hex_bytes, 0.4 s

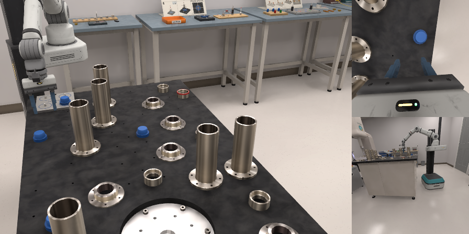R -495 539 1099, 4 100 -8, -90 0 -43, 57. Base. Camera 1420, 0 46 89, 100 1 0

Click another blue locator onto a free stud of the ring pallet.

A319818E880B8A47977A7800800800
